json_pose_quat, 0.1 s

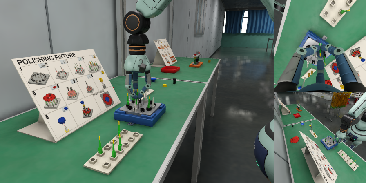R 462 2 123, 0 0 -100, 100 9 0, 2, tips 0 -9 146, 8 5 146, -8 5 147. Base. Camera 174 649 347, 39 -88 -29, -91 -41 0
{"arm": {"position": [0.462, 0.002, 0.123], "rotation": [0.000, 0.674, 0.739, 0.002], "gripper": 0.002, "thumb": [0.000, -0.009, 0.146], "index": [0.008, 0.005, 0.146], "middle": [-0.008, 0.005, 0.147]}, "base": [0.000, 0.000, 0.000]}

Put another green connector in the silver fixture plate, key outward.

{"arm": {"position": [0.461, -0.032, 0.118], "rotation": [0.000, 0.727, 0.686, -0.001], "gripper": 0.000, "thumb": [0.000, -0.005, 0.145], "index": [0.004, 0.002, 0.144], "middle": [-0.004, 0.002, 0.145]}}
